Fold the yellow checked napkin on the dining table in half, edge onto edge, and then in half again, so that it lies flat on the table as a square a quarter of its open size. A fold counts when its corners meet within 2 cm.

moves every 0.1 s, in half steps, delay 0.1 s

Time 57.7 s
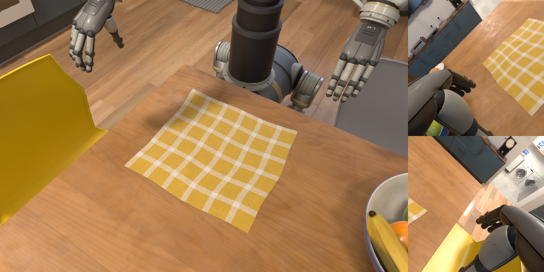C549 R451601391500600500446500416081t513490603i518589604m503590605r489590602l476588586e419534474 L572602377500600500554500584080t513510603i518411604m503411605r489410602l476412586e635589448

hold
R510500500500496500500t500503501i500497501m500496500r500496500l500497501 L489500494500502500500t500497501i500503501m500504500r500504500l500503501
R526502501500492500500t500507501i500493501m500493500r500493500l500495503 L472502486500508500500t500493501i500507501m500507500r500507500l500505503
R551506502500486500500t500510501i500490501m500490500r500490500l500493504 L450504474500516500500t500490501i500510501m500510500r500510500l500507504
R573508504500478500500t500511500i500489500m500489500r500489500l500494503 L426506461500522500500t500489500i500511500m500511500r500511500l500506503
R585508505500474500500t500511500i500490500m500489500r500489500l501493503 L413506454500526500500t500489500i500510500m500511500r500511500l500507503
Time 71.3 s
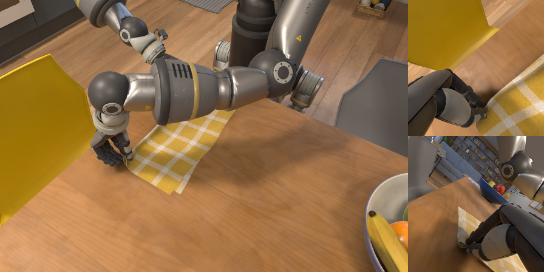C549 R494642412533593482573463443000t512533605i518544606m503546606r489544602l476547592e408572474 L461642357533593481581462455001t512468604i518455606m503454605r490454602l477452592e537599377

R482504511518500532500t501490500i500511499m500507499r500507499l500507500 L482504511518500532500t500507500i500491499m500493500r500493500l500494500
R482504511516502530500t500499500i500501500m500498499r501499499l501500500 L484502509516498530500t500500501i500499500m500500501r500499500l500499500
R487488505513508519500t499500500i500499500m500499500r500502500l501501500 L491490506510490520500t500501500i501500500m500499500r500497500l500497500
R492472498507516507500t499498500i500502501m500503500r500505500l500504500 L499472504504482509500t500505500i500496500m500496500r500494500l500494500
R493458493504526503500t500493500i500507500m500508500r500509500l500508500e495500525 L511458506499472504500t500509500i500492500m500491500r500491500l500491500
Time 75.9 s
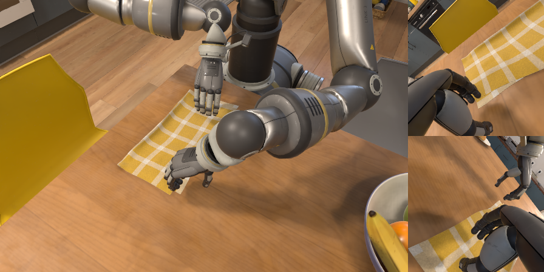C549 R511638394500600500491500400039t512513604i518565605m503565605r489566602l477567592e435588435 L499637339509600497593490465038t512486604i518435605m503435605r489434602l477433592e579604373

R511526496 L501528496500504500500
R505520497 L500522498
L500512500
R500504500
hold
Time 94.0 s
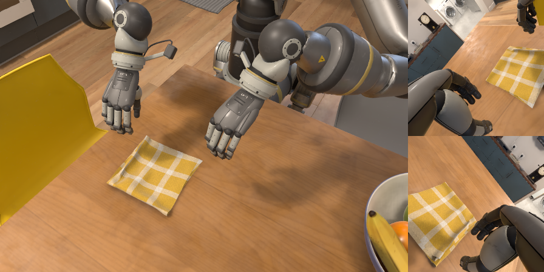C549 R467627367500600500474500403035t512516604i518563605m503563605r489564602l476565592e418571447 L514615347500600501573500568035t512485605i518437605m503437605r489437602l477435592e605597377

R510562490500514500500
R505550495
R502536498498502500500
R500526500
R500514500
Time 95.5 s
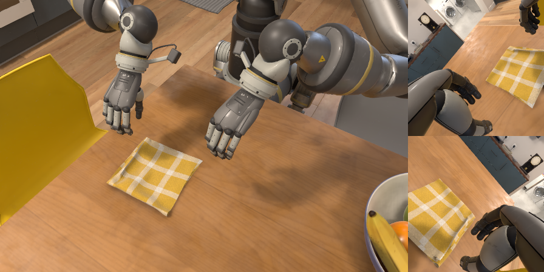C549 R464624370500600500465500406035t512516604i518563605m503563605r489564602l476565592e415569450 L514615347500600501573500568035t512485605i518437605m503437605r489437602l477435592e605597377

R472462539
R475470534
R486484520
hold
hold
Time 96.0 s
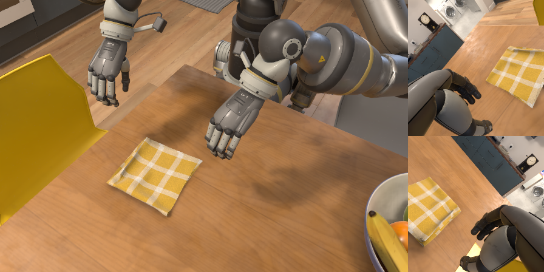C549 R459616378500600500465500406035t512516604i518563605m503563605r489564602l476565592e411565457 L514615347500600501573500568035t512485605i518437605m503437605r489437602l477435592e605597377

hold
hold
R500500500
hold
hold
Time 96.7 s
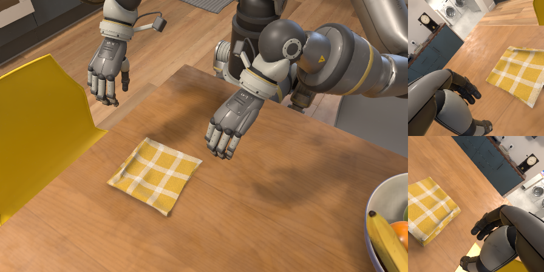C549 R459616378500600500465500406035t512516604i518563605m503563605r489564602l476565592e411565457 L514615347500600501573500568035t512485605i518437605m503437605r489437602l477435592e605597377

done
